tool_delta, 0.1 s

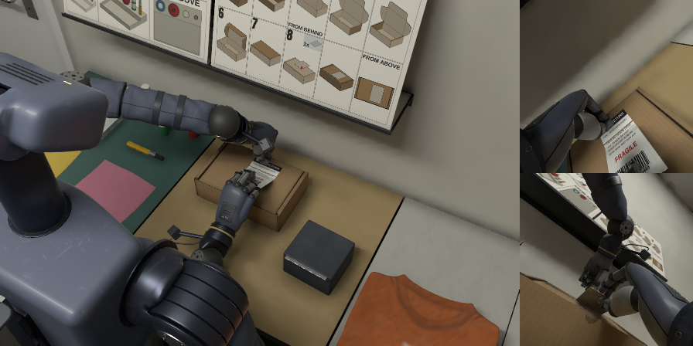R -49 1029 858, 44 32 84, 15 -95 29, 4, tips 15 37 125, 23 56 125, 7 56 125, -10 43 56, -22 42 51. L -7 1050 940, 5 100 -4, -64 0 -77, 0, tips 7 -45 123, 18 -46 124, 6 -43 74, -10 -41 66, -21 -39 59. Base. Camera 1135, -2 76 65, 100 2 0

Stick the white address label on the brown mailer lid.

R500499494500500500508t500495499i500504500m500504500r500498504l501498504 L500500500t507503502i499496501m500500499r500500500l500500500 B500500500
